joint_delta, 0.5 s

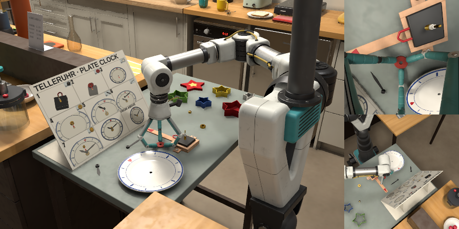R joints 93 36 -95 102 -93 84 110, 493 -72 -17, 0 0 -100, -72 70 0, 26, tips 0 -20 166, 17 9 167, -18 9 167. Torso joints 292. Camera -254 684 728, 59 -64 -49, -74 -67 -1

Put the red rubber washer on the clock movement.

R554522540527557560414485t500502499i495498498m505498498
